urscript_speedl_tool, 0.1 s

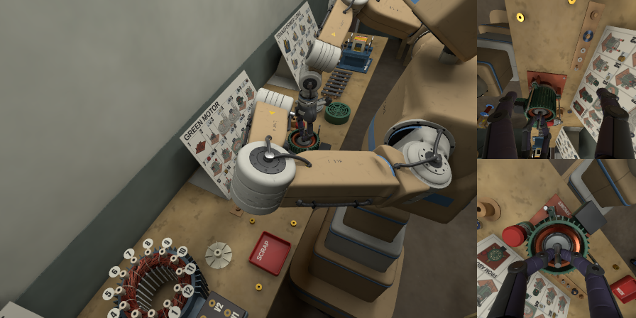R 171 707 703, 1 100 0, 27 -1 -96, 4, tips 0 -9 146, 0 12 146. L 57 661 561, 11 94 32, -95 0 33, 126, tips 0 75 146, 0 -74 147. Base. Camera 862, -7 76 65, 100 9 0

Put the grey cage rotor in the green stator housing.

speedl(in_tool([0.003, 0.004, 0.028, 0.00, 0.00, 0.00]), a=5) # right
rq_move(255) # right
set_thumb([0.000, 0.000, 0.000]) # right
set_index([0.000, 0.000, 0.000]) # right
speedl(in_tool([0.000, 0.000, 0.000, 0.00, 0.00, 0.00]), a=5) # left
rq_move(0) # left
set_thumb([0.000, 0.000, 0.000]) # left
set_index([0.000, 0.000, 0.000]) # left
set_base([0.000, 0.000, 0.00])
